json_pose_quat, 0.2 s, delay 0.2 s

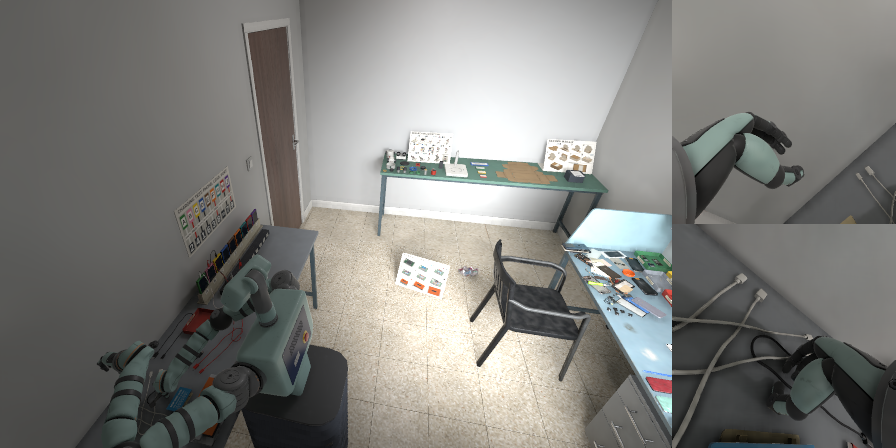R 523 129 777, 0 0 -100, 92 -39 0, 7, tips 14 25 91, 15 54 91, 5 36 62. L 499 245 1145, 34 -1 -94, -94 0 -34, 28, tips 13 -19 104, 18 -59 105, 4 -60 105. Base. Camera -373 709 2147, 19 -81 -55, -97 -22 -1
{"right": {"position": [0.523, 0.129, 0.777], "rotation": [0.001, -0.834, -0.551, 0.000], "gripper": 0.007, "thumb": [0.014, 0.025, 0.091], "index": [0.015, 0.054, 0.091], "middle": [0.005, 0.036, 0.062]}, "left": {"position": [0.499, 0.245, 1.145], "rotation": [0.119, -0.697, 0.696, -0.124], "gripper": 0.028, "thumb": [0.013, -0.019, 0.104], "index": [0.018, -0.059, 0.105], "middle": [0.004, -0.060, 0.105]}, "base": [0.000, 0.000, 0.000]}

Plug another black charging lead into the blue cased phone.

{"right": {"position": [0.522, 0.129, 0.774], "rotation": [0.001, -0.837, -0.548, 0.001], "gripper": 0.000, "thumb": [0.014, 0.029, 0.091], "index": [0.015, 0.047, 0.092], "middle": [0.005, 0.036, 0.063]}, "left": {"thumb": [0.013, -0.018, 0.104], "index": [0.018, -0.060, 0.105], "middle": [0.003, -0.060, 0.105]}}
